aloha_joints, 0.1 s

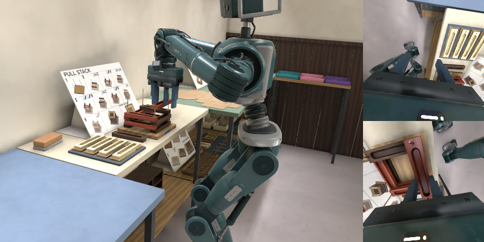R joints 101 12 -98 106 -82 82 18, 358 23 144, 1 0 -100, -97 25 0, 30. L joints 91 86 -69 134 106 -106 -62, 290 330 225, 0 0 -100, 93 -37 0, 66. Torso joints 364. Base. Camera 108 1356 493, 11 -95 -30, -99 -13 6
[1.583, 1.502, -1.199, 2.332, 1.843, -1.844, -1.080, 0.60, 1.759, 0.214, -1.712, 1.858, -1.426, 1.423, 0.306, 0.27, 0.364, 0.000, 0.000, 0.000]

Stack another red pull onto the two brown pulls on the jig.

[1.583, 1.502, -1.199, 2.332, 1.843, -1.844, -1.079, 0.60, 1.713, 0.208, -1.756, 1.861, -1.487, 1.381, 0.318, 0.18, 0.364, 0.000, 0.000, 0.000]
